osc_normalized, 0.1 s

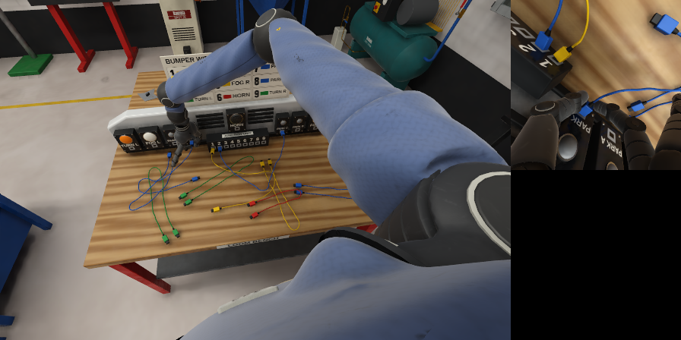R 940 -160 932, 22 -8 -97, -30 94 -15, 69, tips 0 -25 180, 15 126 155, -15 7 176. Base. Head -30 53. Camera 123 -42 1755, 52 -31 -80, -51 -86 0

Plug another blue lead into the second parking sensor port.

[-0.049, 0.019, 0.065, 0.008, 0.015, 0.012, 0.17, 0.000, 0.047, -0.012, 0.000, 0.000, 0.000, 0.000, 0.014, 0.011, 0.002, 0.000, 0.000, 0.000, 0.000]
